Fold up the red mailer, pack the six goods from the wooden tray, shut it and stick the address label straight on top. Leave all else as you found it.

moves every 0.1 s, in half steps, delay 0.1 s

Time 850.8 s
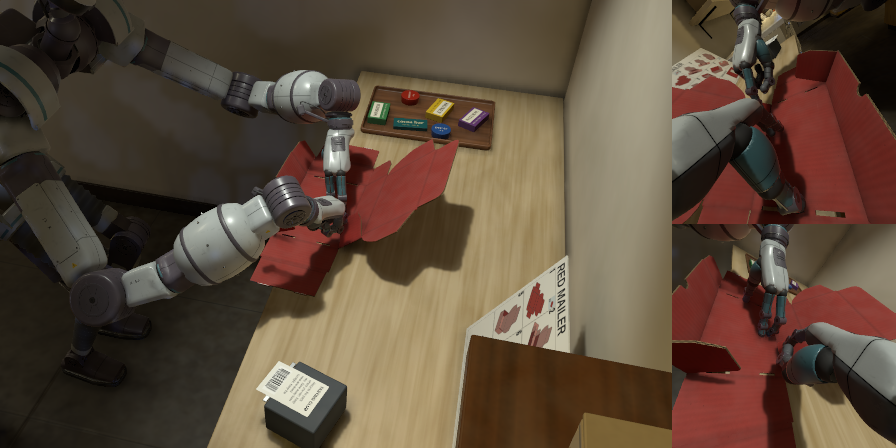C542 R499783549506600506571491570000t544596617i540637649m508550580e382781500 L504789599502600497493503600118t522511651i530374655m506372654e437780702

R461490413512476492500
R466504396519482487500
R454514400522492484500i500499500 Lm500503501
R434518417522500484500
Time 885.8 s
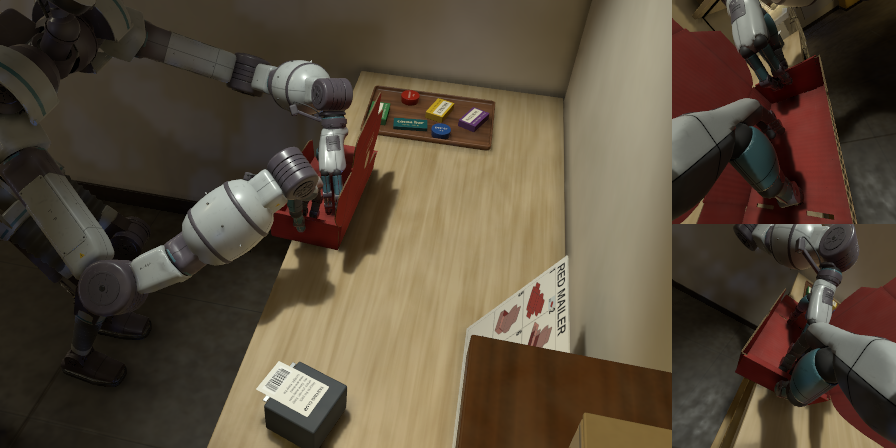C542 R485775558499600497532503595009t522544653i530573654m506574654e390770498 L501788599502600499488501599101t521502653i530382655m506379654e440770713

R490480462503494500500t500490500i500510500m500510500 Lm499496501
R492512467t500488500i500514501m500513501
R497528485t500489500i500512501m500511501 Lm500496501
R503532500m500506501 Lm500496502
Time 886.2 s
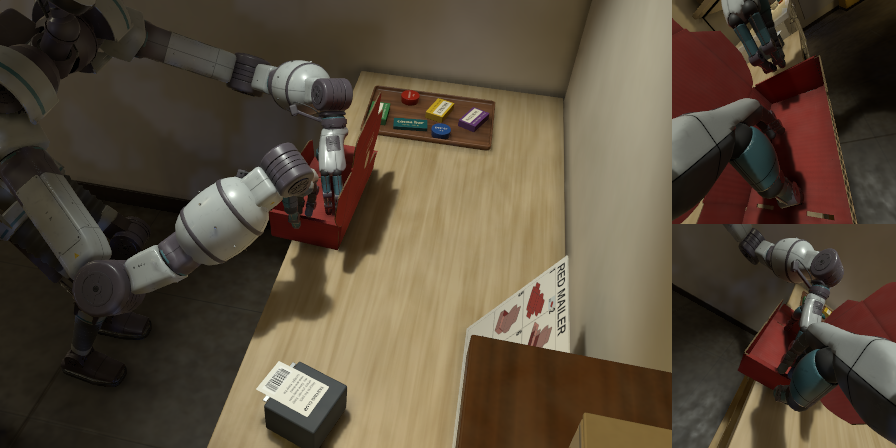C542 R483768552501600500530500595030t522533653i530583654m506584653e388769495 L501788599502600499488501599102t521503653i530382655m505380654e440770713

R506534502 Lm500497502
R506544502i500506502 Lt503500501
R506554502i500507503e489512498 Lm500498501
R506558500i500509503m499504502
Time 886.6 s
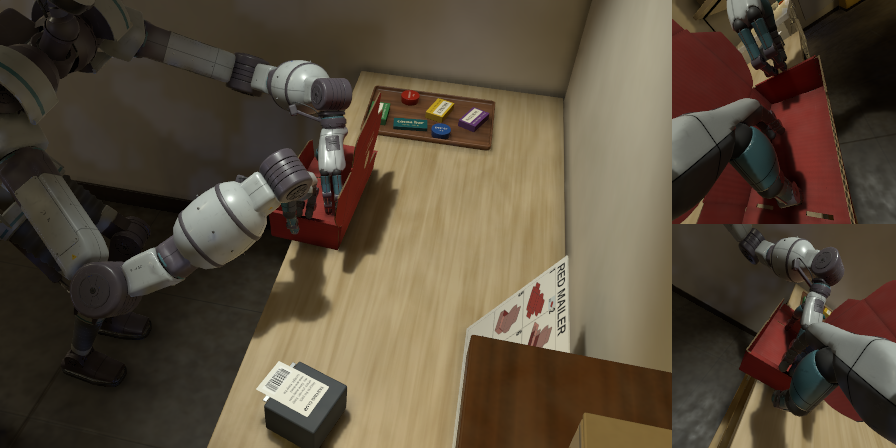C542 R483769553502600502530497595035t522528653i530582652m506585653e387769495 L500788599502600499487502599101t521502653i530382655m505379655e440770713

Ri500511504 Lm501499500
Ri500513504m499506503
Ri500514504m500507503 Lt505502500m502500501
Ri500516504
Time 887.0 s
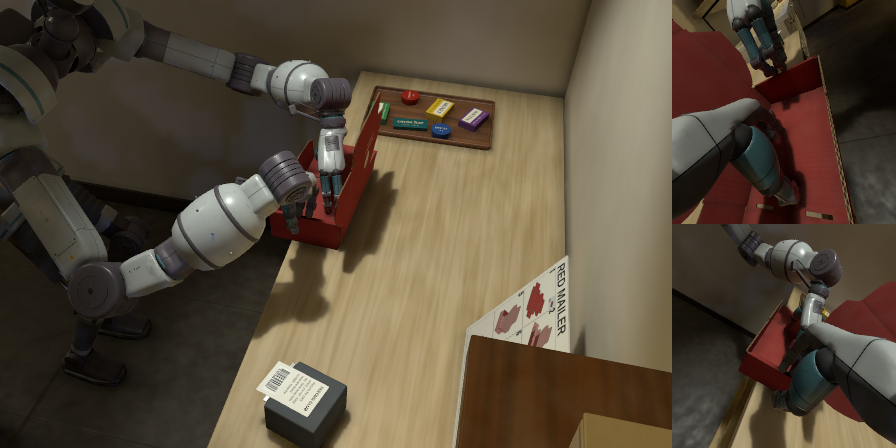C542 R483769553502600504530496595035t522528653i529582652m506585653e387770494 L500788599502600499487501599101t520502654i530382655m504379654e440770713

Ri500517504m500508503 Lm503501501
R507558501i501518505
Ri501519505m500508504 Lt506501500m503501501
Ri501520504 Lt506501499
